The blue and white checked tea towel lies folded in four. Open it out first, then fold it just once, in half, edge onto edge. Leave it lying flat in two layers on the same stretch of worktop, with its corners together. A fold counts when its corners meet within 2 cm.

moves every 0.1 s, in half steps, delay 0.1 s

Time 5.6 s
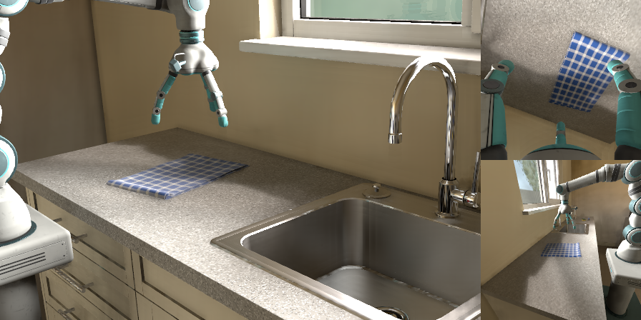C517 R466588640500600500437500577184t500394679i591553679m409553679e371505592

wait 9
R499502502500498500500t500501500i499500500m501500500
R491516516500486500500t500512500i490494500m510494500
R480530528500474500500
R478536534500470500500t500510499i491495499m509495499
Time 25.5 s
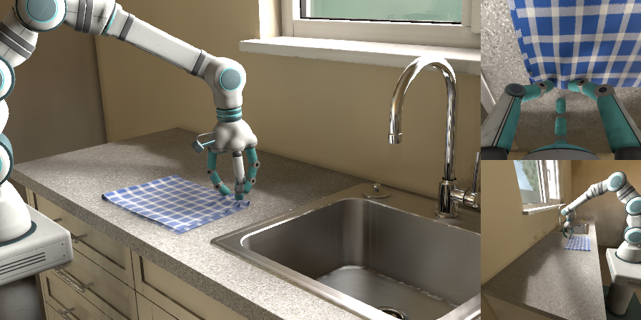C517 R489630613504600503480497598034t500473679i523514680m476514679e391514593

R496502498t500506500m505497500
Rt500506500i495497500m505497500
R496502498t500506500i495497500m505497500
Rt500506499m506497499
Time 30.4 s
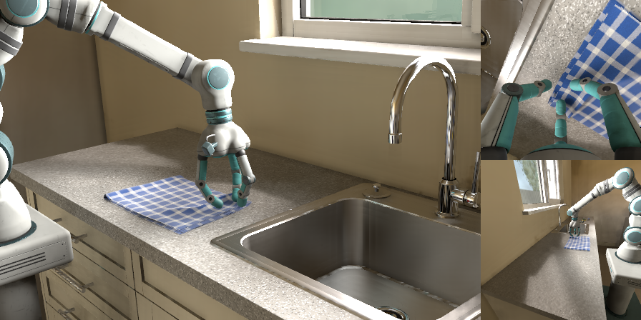C517 R486628593509599490431514571042t500469679i527515679m473516679e384511589

R499506502
R499504502t500505500i496498500m504498500
R498504504t500505500i496498500m504498500
R498504504t500505500i496498500m504498500
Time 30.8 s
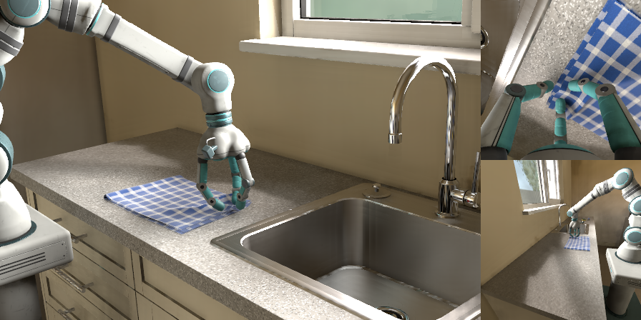C517 R486630594510599490431514571035t500474679i524514679m476513679e385511589

R498504504t500505500i495498500m504498500
R500504504500498500500t500505500i495498500m505499500
R500504504t500505500i495498500m505499500
R498504504t500505500i494498500m505499500
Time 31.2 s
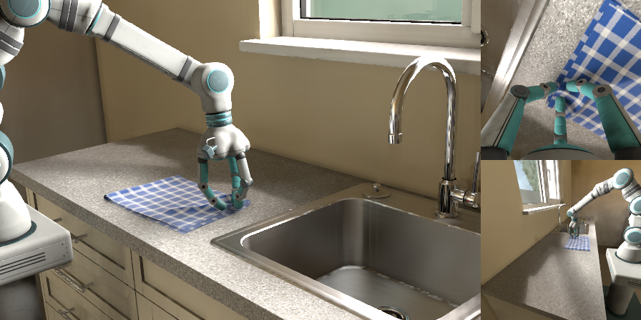C517 R486630595510599490431514571024t500480679i521511679m480510679e385511589

R498504504t500505500i494498499m505498500
R500504504t500505500i493498499m505498500
R499504506t500505500i497501499m505498500
Rt500506500m506498500
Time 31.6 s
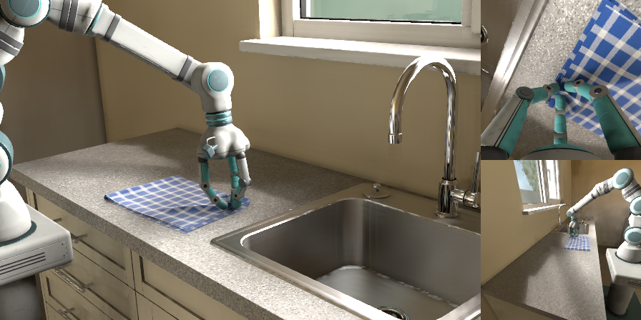C517 R486630595510599490431514571014t500486679i518508680m484508679e385511589

R498506504t500506500m506498500
R498506504t500506499m506497499
R498506505t500507499m507497499
Rt500507496i491497496m509496495
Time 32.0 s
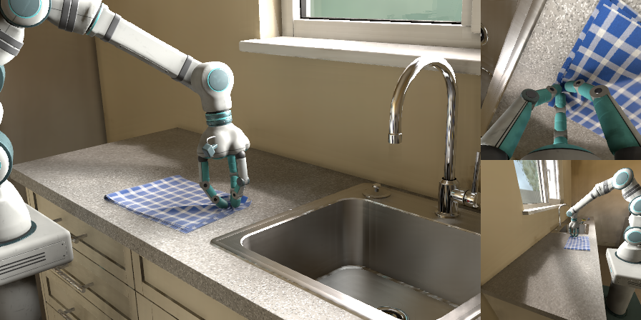C517 R486630596510599490431514571009t500491680i518509680m488506680e385511590

Rt500517490i479489488m521488486
Rt500526482i469483478m532482474
R497506501t500528481i469483476m534480471
Ri473485478
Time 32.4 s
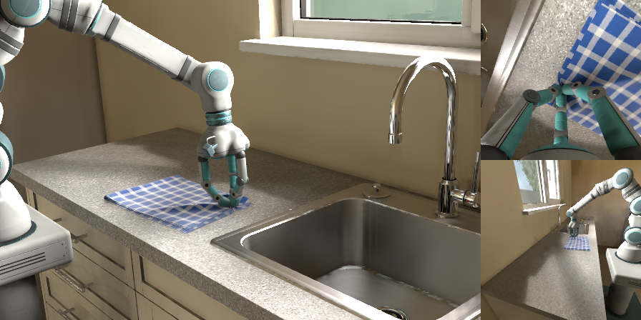C517 R486630597510599490431514571000t500494679i511506676m490507680e385511590

hold
hold
R497484501506500507500
R495462502510500511500
R497448503512500512500
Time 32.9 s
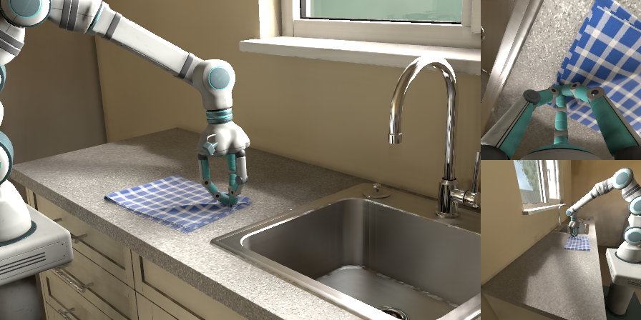C517 R486627597507600493430510571000t500494679i509505676m491507680e385511590

R494452504512500512500
R497470501509500509500
hold
hold
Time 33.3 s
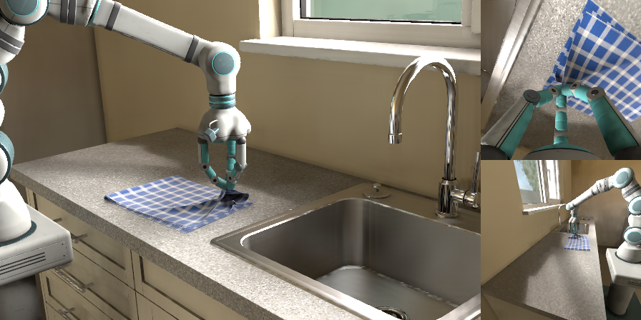C517 R485619598500600500430500571000t500494679i509505676m491507680e385510588

R500498500
hold
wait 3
R455490506492500494500
R410482514484500491500
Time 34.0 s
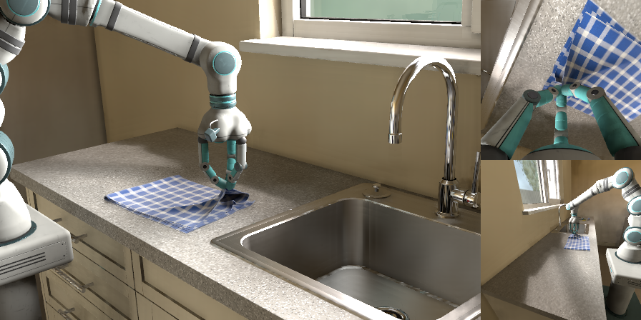C517 R485619598500600500430500571000t500494679i509505676m491507680e385510588

R396472525483500488500
R398472531486502492500
R404470538490500493500
R406472543491500496500
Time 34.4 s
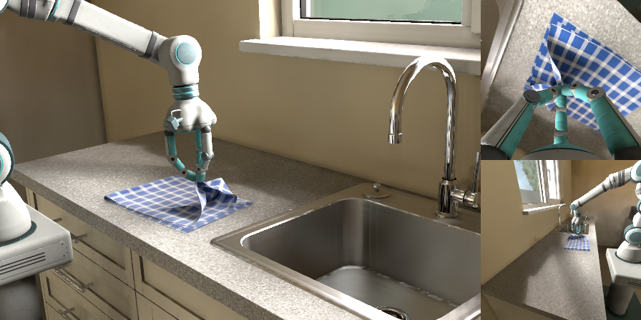C517 R464614602508599489431513571000t500494679i509505676m491507680e362505584

R408472548491500496500
R410474554493500497500
R412478559492500499500
R416480563492500499500
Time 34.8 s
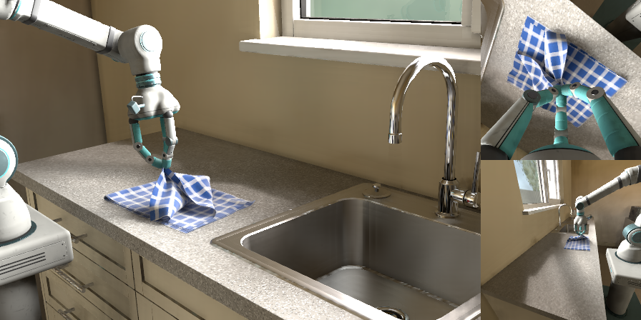C517 R444608613513598483432522570000t500494679i509504675m491507680e347504574

R420486569495500498500
R424488575495500498500
R428492582494500499500
R434496587494500499500
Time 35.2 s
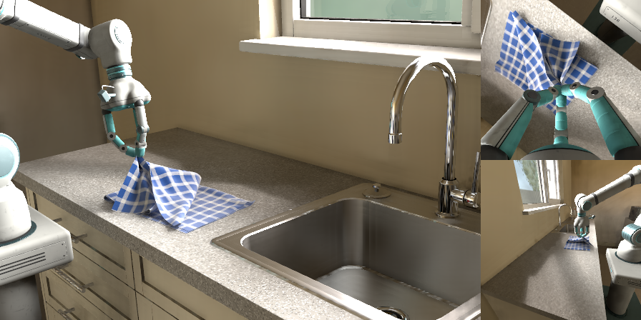C517 R429605625517596478432528568000t500494679i509504675m491507680e345505568

R442500590494500499500
R446502594495500498500
R451506599495500498500i475486480
R458510602495500498500
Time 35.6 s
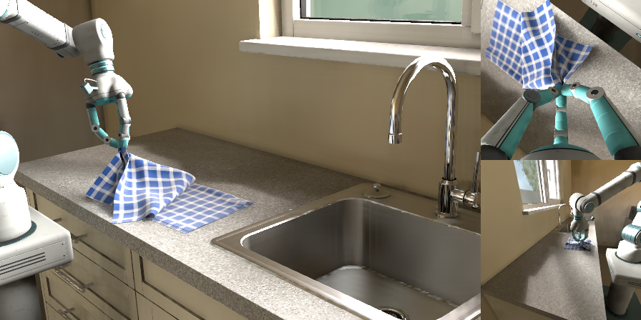C517 R414604647520594471434534566000t500494679i509504675m491507680e352504576

R466512603494502499500
R471514603495500498500
R476518606493500497500
R480522607493500497500
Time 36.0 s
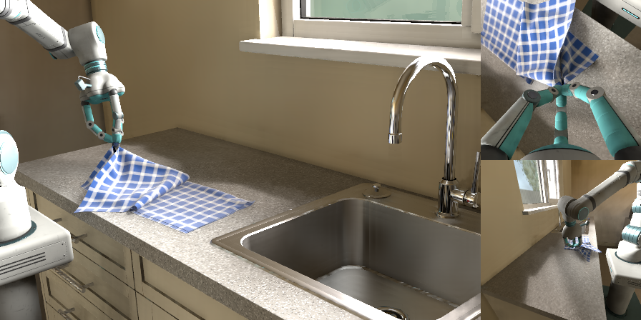C517 R406606668523591466435540564000t500494679i509504675m490507680e356506596

R485528605494500495500
R491530603494500495500
R497536599494500495500
R500538597494500495500
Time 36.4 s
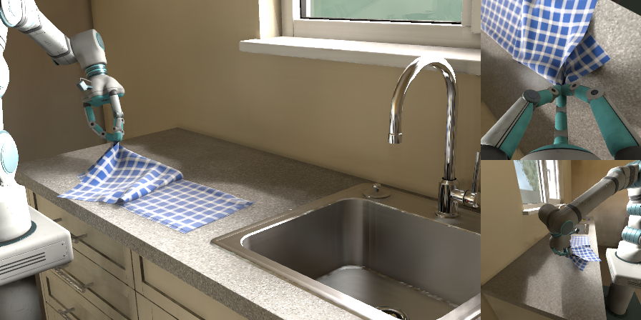C517 R402611688526588461437546562000t500494679i509504675m490507680e357514621

R502542589494500495500
R506546579492498494500
R510548566492498494500
R511552549492500494500
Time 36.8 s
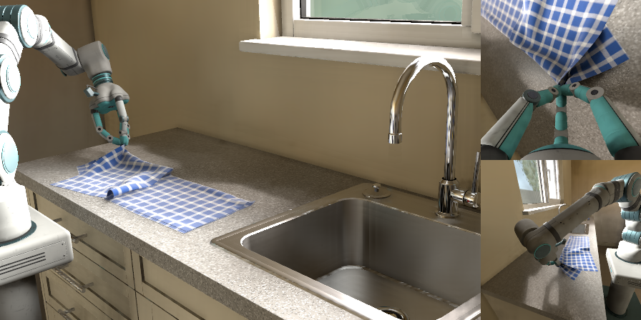C517 R403620711530584455439553558000t500494679i509504675m490507680e358530642

R508536530495500496500
R504516511
hold
hold
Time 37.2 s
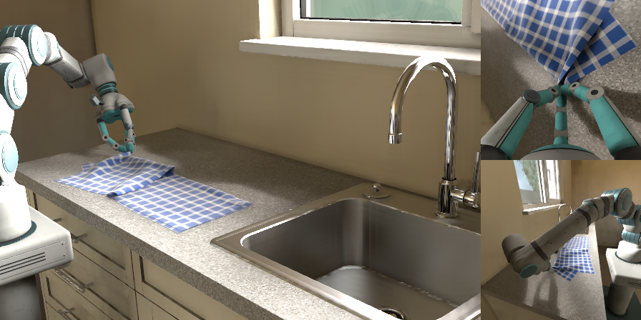C517 R404628718532581451441558556000t500494679i509504675m490507680e358540652

hold
hold
Rt500526482i475487481m533480472
Rt500513489i485493489m521487482
Rt500491497i504504499m499499494
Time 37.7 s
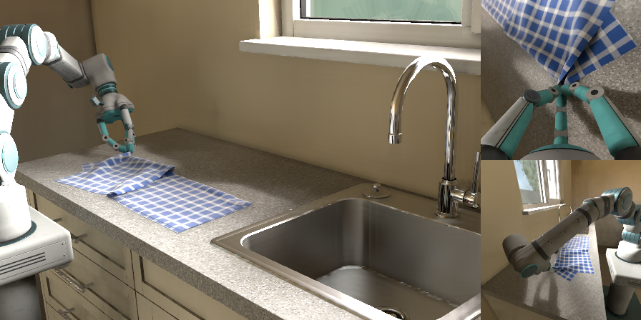C517 R404628717532581451441558556000t500494679i509504675m490507680e358540651

Rt500479500i515511503m485508499
Rt500481501i518513506m483510501
Rt500483502m485509503
Rt500493500i506503501m494504501
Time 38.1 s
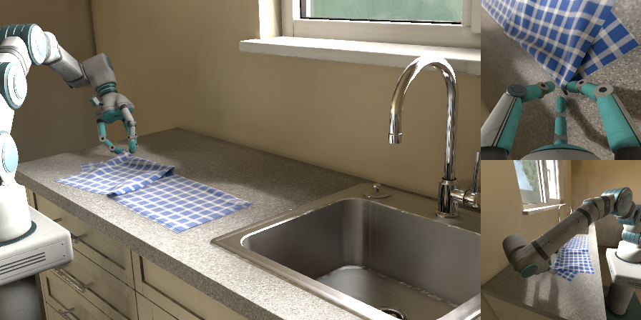C517 R404628717532581451441558556033t500474678i523513678m477513678e358540651

Rt500497500m499501500
hold
hold
R498494504t500501500
R492470512
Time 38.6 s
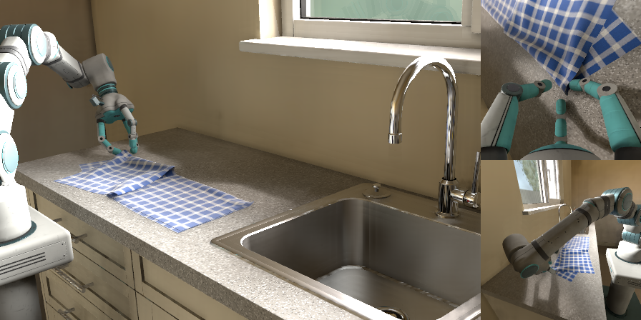C517 R404628717532581451441558556041t500470679i526515678m474515679e358540651

R489450515
R496448494505504502500
R510462467512508503500
R522470446517510506500
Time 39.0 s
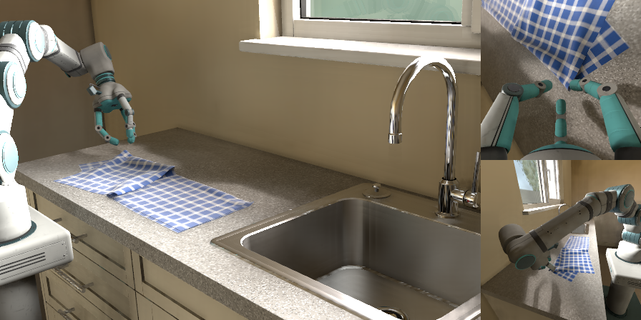C517 R403620719531582452441556558040t500471678i526515678m474515679e358537650

R525478435520510509500
R529482425523512508500
R533486418523512508500
R535486413523512508500
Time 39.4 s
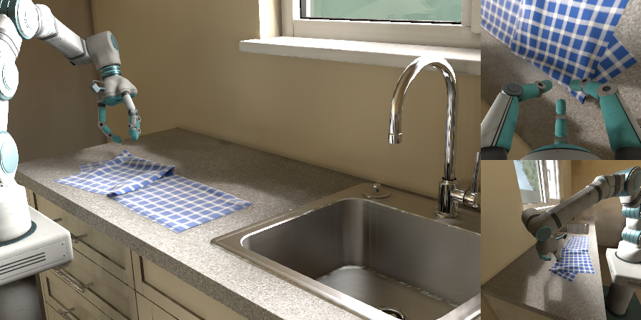C517 R409615703523591465444541572040t500471678i526515678m474515679e361522632

R538488407523514508500
R539488404521516507500
R541492400516516507500
R541494400513516506500
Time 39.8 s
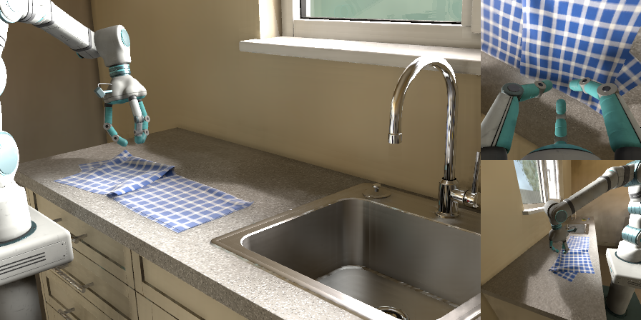C517 R417613683514597479450525583040t500471678i526515678m474515679e362510609

R541496400512518503500
R538498401510518502500
R538498401507516503500
R541498400507516503500
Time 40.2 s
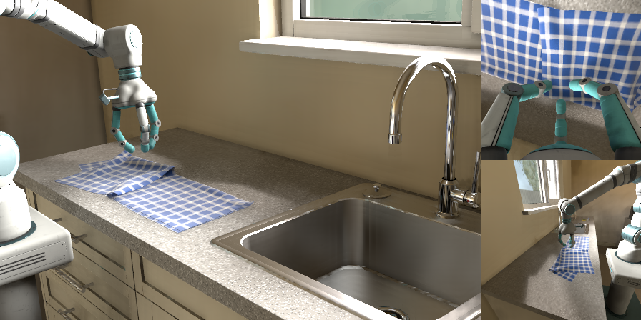C517 R426612661508599487461515591040t500471678i526515678m474515679e359506592

R543498401508516501500
R540500402505518502500
R540500402504518502500
R541502400504518502500
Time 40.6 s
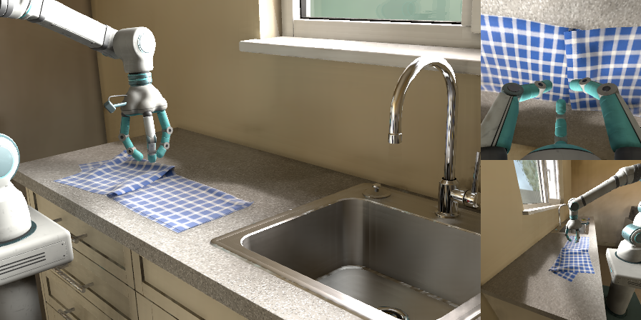C517 R435612639504600493473508596040t500471678i526515678m474515679e354505581

R541502400504518502500
R540504402502518501500
R540504402502518501500
R540506402500518500500
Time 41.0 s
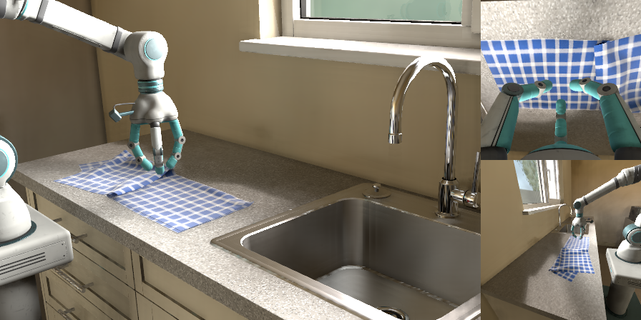C517 R443613617502600497486503599040t500471678i526515678m474515679e351505578

R540506402500518500500
R540506402500518500500
R542508403500518500500
R539510408500516500500
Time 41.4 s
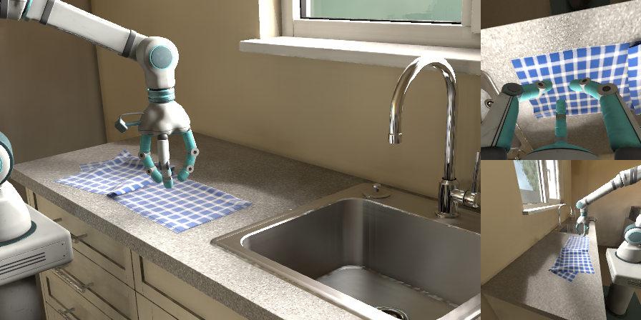C517 R452615595501600499500501600040t500471678i526515678m474515679e352505579

R535518417499514502500
R530528430499510502500
R523544449498506499500
R514544469498502499500
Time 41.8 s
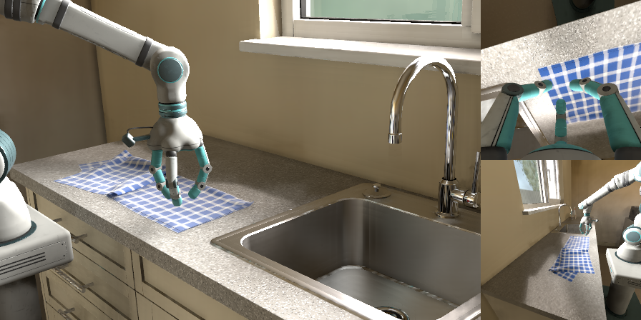C517 R458619580500600501509499600040t500471678i526515678m474515679e360505580

R508524488
R503506497
hold
hold
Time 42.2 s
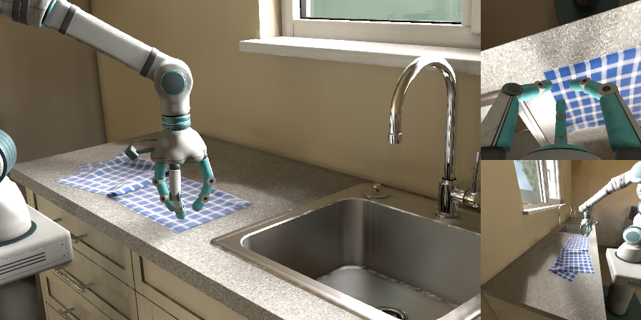C517 R460625576500600501510499600040t500471678i526515678m474515679e365506581

R500516500
R503532499
R501532498
R501520498t500504500i497498500m504498500
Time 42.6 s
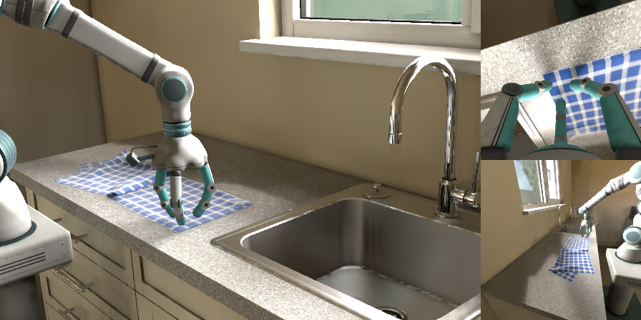C517 R460629575500600500510500600040t500471678i526515678m474515679e367507581

R500510500
R501504503t500504500i497498500m504498500
R500502504t500504500i496498500m503498500
R498502504t500504500m503498500
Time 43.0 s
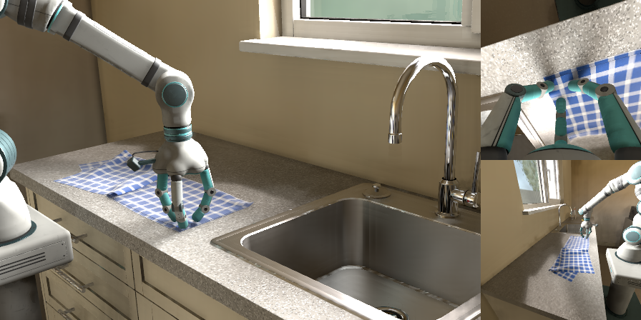C517 R461631576500600500510500600032t500475679i523513678m478513678e368507581

R498502504t500504500i496498500m503498500
R498502504t500504500i496498500m503498500
R500502504t500504500i496498500m503498500
Rt500504500i496498500m503499500
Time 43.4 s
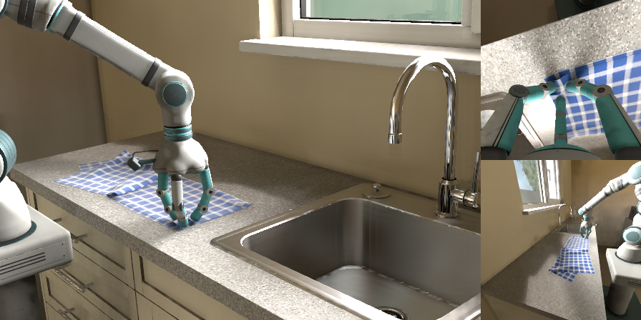C517 R461631576500600500510500600023t500480679i519511679m481510678e368507581

R498502504t500505500i496498500m499501500
R498502504t500505500i496498500
R500502504t500505500i495498500m498502501
Rt500505500i495498500
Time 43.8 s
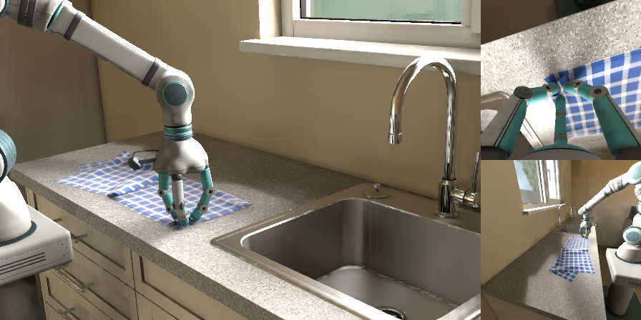C517 R461631577500600500510500600017t500484679i516509679m482510678e368507581

R500502504t500505500i495498500
Rt500505500i495497500
R500504504t500506499i495497499
Rt500505499i494496499
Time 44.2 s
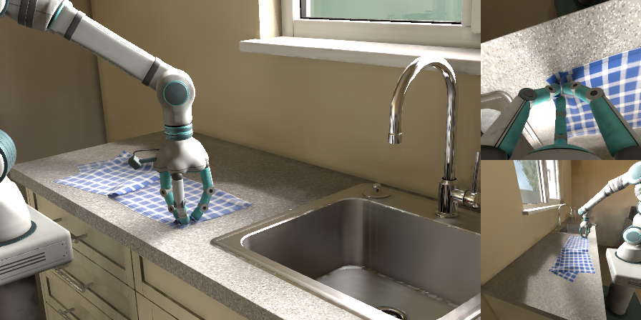C517 R461631578500600500510500600012t500489680i512507680m481511679e368507581

Rt500507496i491495495m507496497
Rt500517490i478487485m520489489
Rt500526482i468481473m530483479
R499504502t500528482i467479472m526484480
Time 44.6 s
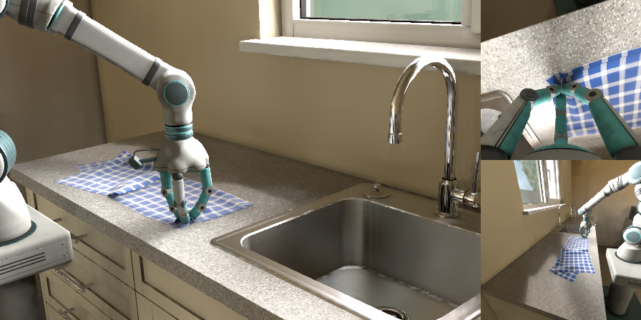C517 R461631578500600500510500600003t500491679i509508680m490507675e368507581

Rt500527482m522485482
hold
hold
R503480503
R505456504
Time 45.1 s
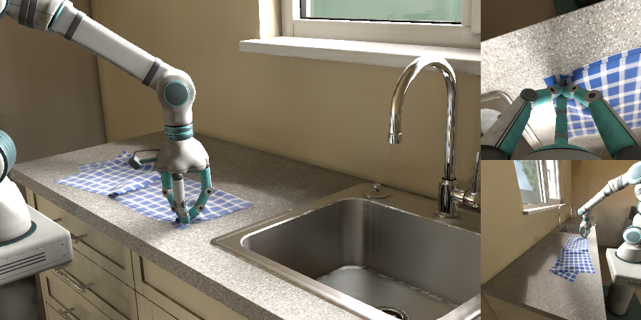C517 R461631578500600500510500600001t500492679i505509678m491507675e368507582

R508444506
R506450505
R503470503
hold
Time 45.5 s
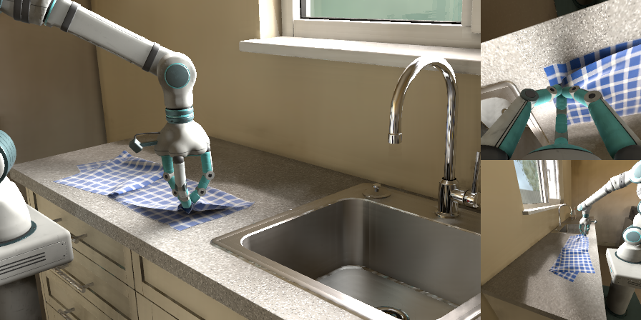C517 R462621579500600500510500600000t500492679i504509678m490507675e364506581

hold
hold
hold
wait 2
R519464522496500505500
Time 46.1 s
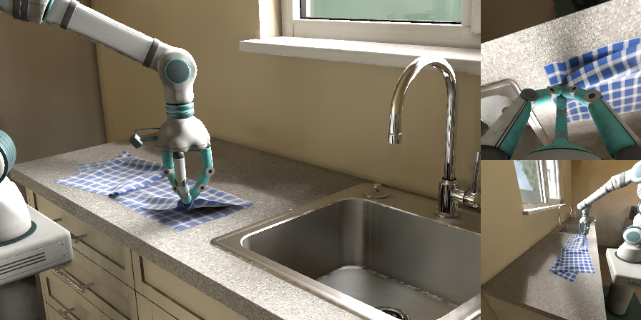C517 R462619580500600500510500600000t500492679i504509678m490507675e364506581

R537432543491500511500
R549424553491500511500
R554434555494500508500
R560444560495500506500
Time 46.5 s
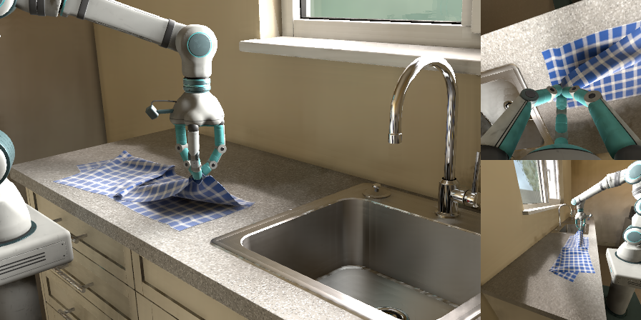C517 R470606588494600495510506599000t500492679i504509678m490507675e370506583

R564454562495500506500
R568462564496500505500
R571472565496500505500
R575482567496500505500
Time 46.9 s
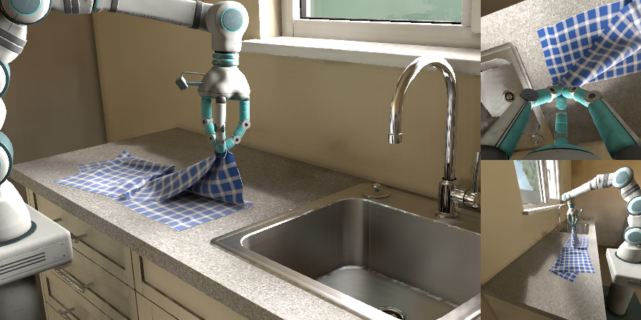C517 R484596602489599490509511599000t500492679i504509678m490507675e385510590

R575492567498500505500
R573504562498500504500
R572512559499500502500
R571522556501500498500
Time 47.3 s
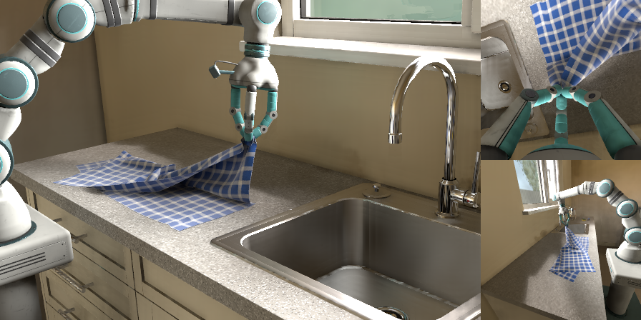C517 R498595614486598488509514599000t500492679i504510678m490507675e404521600

R571532556505500494500
R568542553509500489500
R564552547514500484500
R559562540515500481500
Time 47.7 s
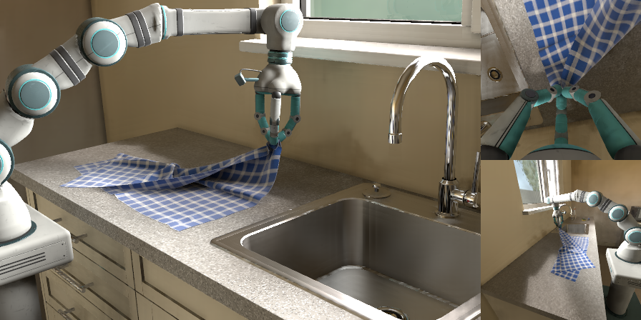C517 R516603628490599491510510599000t500492679i504509678m490507675e418536607

R552568535516500479500
R544572529515500481500
R534574522515500482500
R524570515510500487500
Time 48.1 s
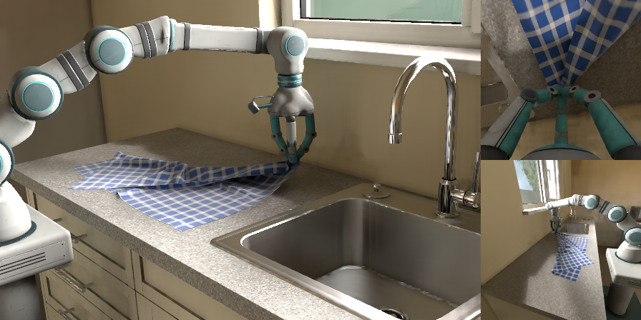C517 R527618636503600502510498599000t500492679i504509678m490507675e421541608

R515560507506500492500
R506540501
R503514499
hold
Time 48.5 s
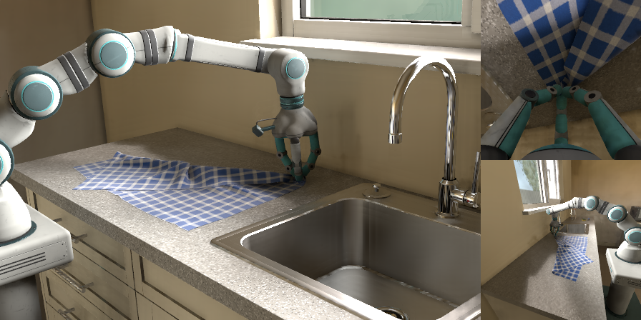C517 R530629637507600506510494599000t500492679i504509678m490507675e422542608

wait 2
Ri472479474m522486482
Rt500518487i480483481m516489487
Rt500499495i499495493m501498497
Rt500482500i517505500m487506503
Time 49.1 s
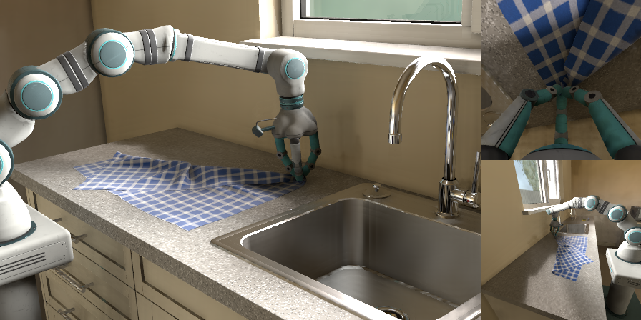C517 R530629637508600506510493599001t500491678i504509678m490507674e421542608

Rt500479501i522508502m484509505
Rt500481502i522508504m484509505
Rt500492501i511503502m492504502
Rt500499500i503500501m498501501
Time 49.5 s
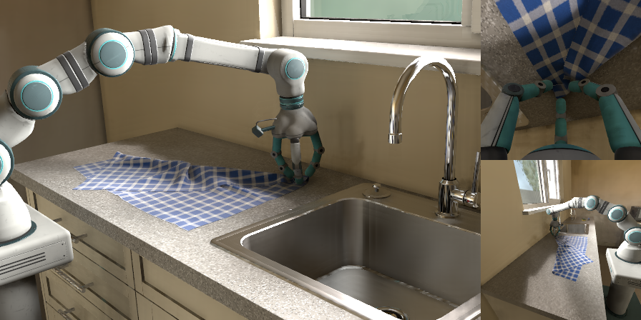C517 R530629637508600506510493599040t500470679i525515678m475515678e421542608

hold
Rt500501500
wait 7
R509500509502500495500
R521498516507500490500
R529498524510500487500
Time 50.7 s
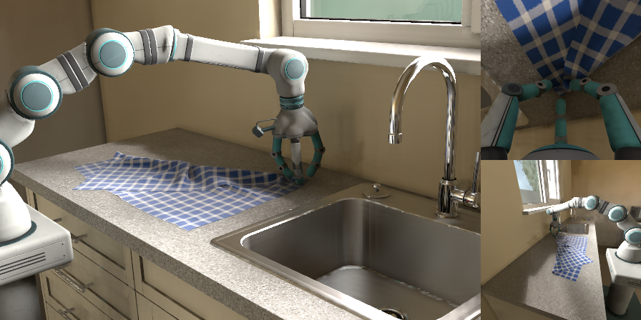C517 R530629638509599506510493599040t500470679i526515679m474515679e421542608

R532498526513500486500
R534492526513500486500
R533482524511500485500
R526470520510500487500
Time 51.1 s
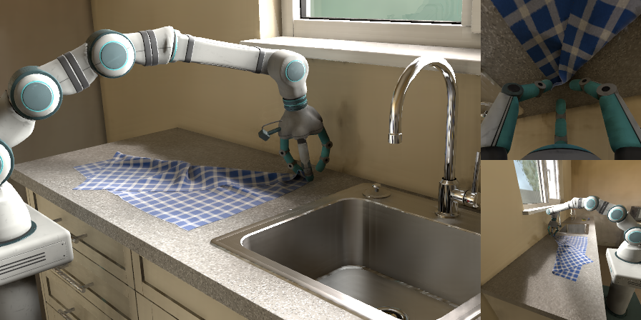C517 R538628644519597515509483598040t500470679i526515679m474515679e422543608

R514462517509500491500
R495456511504502495500
R474454508499506502500
R449454506496510509500
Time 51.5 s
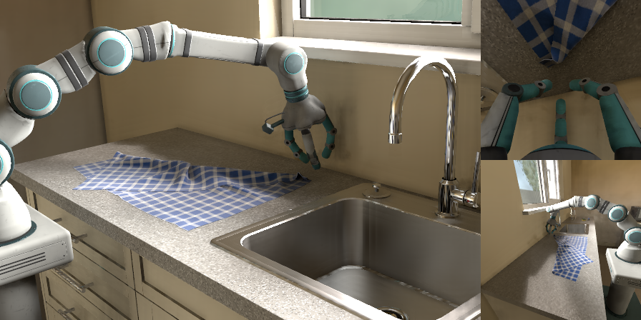C517 R541621648525595520508478597040t500470679i526515679m474515679e420540608

R428464503491512516500
R415470503489514519500
R404476505488518521500
R398480502486518520500
